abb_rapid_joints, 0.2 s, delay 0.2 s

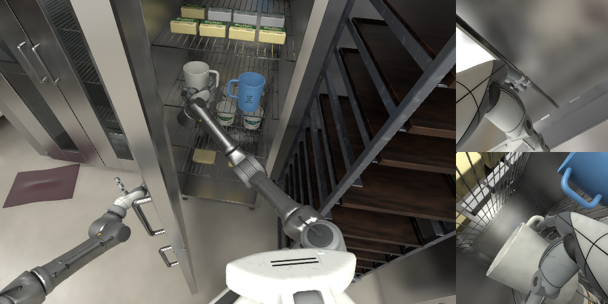R joints 65 21 -5 59 132 67 -35, 952 -365 1105, 98 -21 0, -21 -98 1, 104, tips 7 -23 126, 25 126 126, 7 126 127, -11 127 122. L joints 81 60 -99 113 115 31 -117, 734 79 938, 95 -30 0, 30 95 0, 104, tips 9 10 133, 25 -112 135, 6 -113 135, -11 -113 131. Torso joints 616. Camera 105 122 1744, 49 -42 -77, -60 -80 5
T_ROB_R: MoveAbsJ [65.1,21.0,-4.7,59.3,132.4,66.8,-34.9], vmax, fine, tool0;
T_ROB_R: g_MoveTo 103.7;
T_ROB_R: Set_thumb [7.2,-23.3,126.3];
T_ROB_R: Set_index [25.1,126.4,126.4];
T_ROB_R: Set_middle [6.6,126.3,126.6];
T_ROB_R: Set_ring [-11.1,126.9,122.4];
T_ROB_L: MoveAbsJ [81.0,59.6,-98.7,112.7,114.7,30.9,-117.3], vmax, fine, tool0;
T_ROB_L: g_MoveTo 103.7;
T_ROB_L: Set_thumb [8.8,10.0,133.1];
T_ROB_L: Set_index [24.9,-112.4,134.9];
T_ROB_L: Set_middle [6.5,-112.6,135.3];
T_ROB_L: Set_ring [-11.3,-113.3,131.3];
Set_torso [616.1];

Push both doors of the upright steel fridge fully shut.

T_ROB_R: MoveAbsJ [59.9,20.7,-5.0,71.5,133.5,72.1,-39.6], vmax, fine, tool0;
T_ROB_R: Set_thumb [7.2,-23.9,125.9];
T_ROB_R: Set_index [25.2,126.6,125.9];
T_ROB_R: Set_middle [6.6,126.2,126.7];
T_ROB_R: Set_ring [-11.0,127.5,122.6];
T_ROB_L: MoveAbsJ [81.0,59.6,-98.7,112.7,114.7,30.9,-117.2], vmax, fine, tool0;
T_ROB_L: Set_thumb [8.8,9.9,133.1];
T_ROB_L: Set_index [24.9,-112.5,134.8];
T_ROB_L: Set_middle [6.5,-112.5,135.3];
T_ROB_L: Set_ring [-11.4,-113.2,131.3];
